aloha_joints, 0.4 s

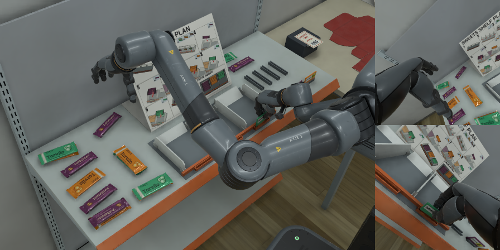R joints 3 22 -59 117 -26 -89 66, 417 -52 59, 5 -12 -99, 99 -12 7, 0, tips 16 39 123, 24 54 124, 6 54 124, -13 42 57. L joints 44 78 -19 91 80 -76 8, 635 433 398, 1 0 -100, -98 18 -1, 96, tips 17 13 122, 29 -106 123, 6 -107 125, -18 -107 121. Torso joints 798. Base. Camera -44 1028 1194, 41 -55 -73, -78 -63 3
[0.769, 1.364, -0.334, 1.589, 1.398, -1.321, 0.148, 1.00, 0.017, 0.013, 0.122, 0.029, -0.106, 0.123, 0.006, -0.107, 0.125, -0.018, -0.107, 0.121, 0.059, 0.390, -1.029, 2.034, -0.455, -1.552, 1.152, 0.00, 0.016, 0.039, 0.123, 0.024, 0.054, 0.124, 0.006, 0.054, 0.124, -0.013, 0.042, 0.057, 0.798, 0.000, 0.000, 0.000]

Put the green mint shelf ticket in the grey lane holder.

[0.769, 1.364, -0.334, 1.588, 1.398, -1.320, 0.148, 1.00, 0.017, 0.013, 0.122, 0.029, -0.106, 0.123, 0.006, -0.107, 0.125, -0.018, -0.107, 0.121, 0.061, 0.383, -1.034, 2.007, -0.462, -1.536, 1.167, 0.00, 0.020, 0.061, 0.113, 0.023, 0.041, 0.119, 0.006, 0.043, 0.118, -0.013, 0.041, 0.057, 0.798, 0.000, 0.000, 0.000]
